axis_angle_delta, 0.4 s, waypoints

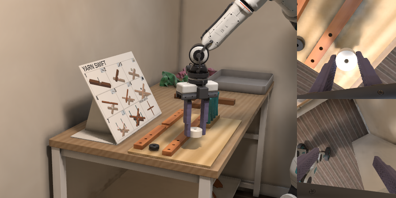R 386 -421 386, 0 0 -100, 0 -100 0, 128. L 62 685 71, 0 0 -100, -15 -99 0, 46. Base. Camera -950 1469 512, 83 -49 -25, -51 -86 2

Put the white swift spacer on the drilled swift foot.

right position: 0.0 0.0 0.0
left position: 0.0 0.0 5.3; rotation: -0.96 -0.07 0.28 0.1; gripper: 3.7
